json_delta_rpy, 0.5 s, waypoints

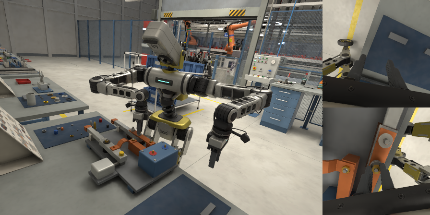R 292 -25 113, 0 0 -100, -96 -28 0, 18. L 389 413 167, 0 0 -100, 100 -9 0, 45. Base. Camera 1031 489 588, -83 -44 -34, -50 86 10

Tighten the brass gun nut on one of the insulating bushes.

{"right": {"position": {"x": 0.2, "y": 0.2, "z": 0.1}, "rotation": {"roll": 0.0, "pitch": -0.2, "yaw": -68.0}, "grip": 0.12}, "left": {"position": {"x": -0.2, "y": -0.1, "z": 0.3}, "rotation": {"roll": 0.5, "pitch": 0.1, "yaw": 0.1}}, "base": {"forward": 0.4, "left": -0.1, "turn_left": 0.0}}
